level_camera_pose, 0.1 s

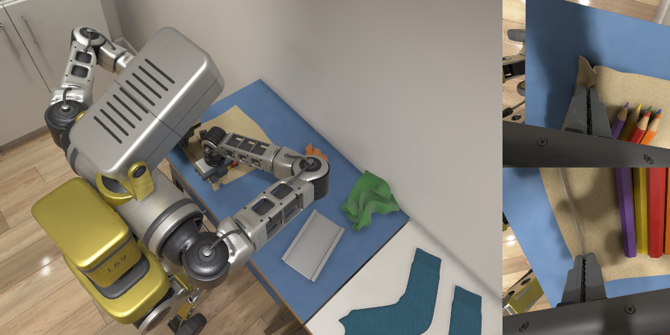R -13 975 548, 0 100 0, 77 0 63, 2. L -121 975 681, 0 100 0, 78 0 63, 2. Base. Camera 1789, 9 85 52, 99 -11 0
R497744387500600500577500563002 L470744420500600500578500563002 B500500500

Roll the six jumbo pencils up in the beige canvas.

R497744387500600500577500563003 L470744421500600500578500563005
